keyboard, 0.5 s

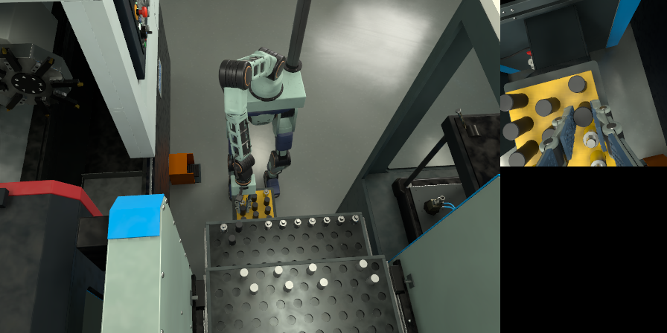R 35 1641 666, 2 97 -26, -100 0 -9, 24. Base. Camera 1723, 3 88 47, 100 -4 0

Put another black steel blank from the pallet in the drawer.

> d1 r7 w1 x10
